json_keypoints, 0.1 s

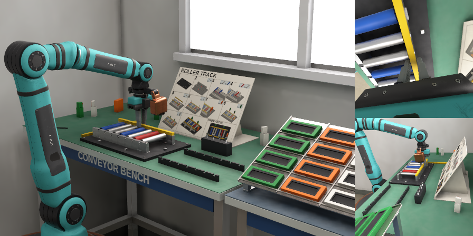R 463 147 886, 0 0 -100, 96 29 0, 19. Base. Camera -496 -1936 1508, 46 85 -25, 88 -48 -1
{"arm": {"points": [463.2, 146.5, 1005.9, 444.6, 140.9, 885.9, 481.6, 152.1, 885.8]}, "base": [0.0, 0.0, 0.000]}

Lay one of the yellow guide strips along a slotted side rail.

{"arm": {"points": [463.2, 147.1, 1005.9, 440.1, 140.1, 885.9, 486.2, 154.0, 885.9]}}
